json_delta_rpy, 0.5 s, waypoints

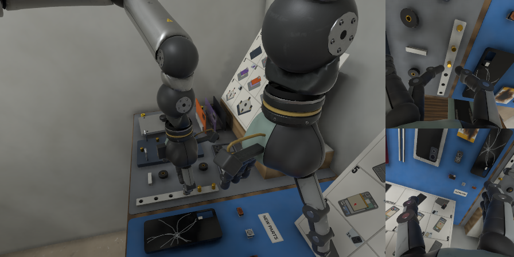R 398 -221 193, 0 0 -100, 0 100 0, 126, tips 0 -75 145, 23 74 147, 0 74 147, -23 74 147. L 392 19 43, 0 0 -100, -24 -97 0, 20, tips 0 20 145, 23 -102 129, 0 -19 147, -23 -102 129. Base. Camera 188 -349 464, 46 71 -53, 82 -57 -5

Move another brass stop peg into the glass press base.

{"right": {"position": {"x": 0.1, "y": 0.2, "z": 0.0}, "rotation": {"roll": -0.2, "pitch": -0.1, "yaw": 0.0}, "thumb": {"thumb_x": 0.0, "thumb_y": 0.1, "thumb_z": 0.0}, "ring": {"ring_x": 0.0, "ring_y": -0.1, "ring_z": 0.0}}, "left": {"position": {"x": 0.8, "y": 0.7, "z": -16.0}, "rotation": {"roll": -0.1, "pitch": 0.0, "yaw": 0.4}, "grip": 0.11, "thumb": {"thumb_x": 0.0, "thumb_y": -4.6, "thumb_z": -1.0}, "index": {"index_x": 0.0, "index_y": 1.9, "index_z": 1.1}, "middle": {"middle_x": 0.0, "middle_y": 6.8, "middle_z": -2.4}, "ring": {"ring_x": 0.0, "ring_y": 0.2, "ring_z": 0.0}}, "base": {"forward": -0.8, "left": 0.5, "turn_left": 0.0}}
